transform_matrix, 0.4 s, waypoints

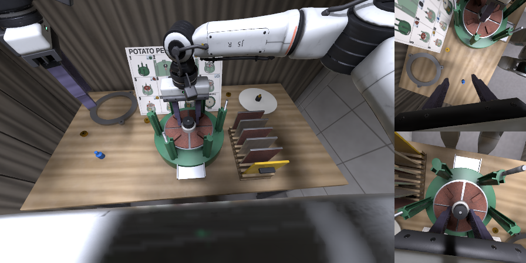R 448 13 146, 0 0 -100, -3 100 0, 54. L 451 293 277, 0 0 -100, -86 -51 0, 70. Base. Head -3 56. Camera 141 -4 527, 56 -3 -83, -5 -100 0
right matrix: -0.999 -0.033 0.001 0.448 -0.033 0.999 -0.001 0.013 -0.001 -0.001 -1.000 0.146; gripper: 0.054
left matrix: 0.512 -0.859 0.001 0.451 -0.859 -0.512 0.002 0.293 -0.001 -0.002 -1.000 0.277; gripper: 0.070
base: 0.000 0.000 0.000
head: -0.052 0.977

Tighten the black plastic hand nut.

right matrix: -0.648 -0.762 0.002 0.447 -0.762 0.648 -0.001 0.014 -0.001 -0.002 -1.000 0.146
left matrix: 0.512 -0.859 0.001 0.451 -0.859 -0.512 0.002 0.293 -0.002 -0.002 -1.000 0.277
head: -0.050 0.976
